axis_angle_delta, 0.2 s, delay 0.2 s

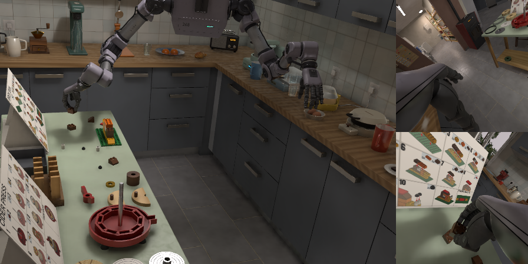R 292 -593 961, 0 0 -100, -46 -89 0, 25, tips 14 26 124, 22 66 125, 5 66 124, -12 41 58, -27 39 53. L 593 425 1179, 0 0 -100, -100 0 0, 96, tips 15 12 123, 26 -105 124, 5 -106 125, -16 -106 122, -40 -102 103. Base. Camera 2234 -229 1730, -91 12 -40, 9 99 10

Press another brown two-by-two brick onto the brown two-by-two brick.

right position: 4.3 7.7 -0.1; rotation: 0.00 0.00 1.00 16.6; gripper: 1.1; thumb: 0.6 3.9 -1.7; index: -0.2 -2.0 -0.8; middle: 0.0 -1.8 -0.8; ring: 0.0 0.1 -0.2; little: 0.0 0.1 -0.2
left position: 0.0 0.0 0.0
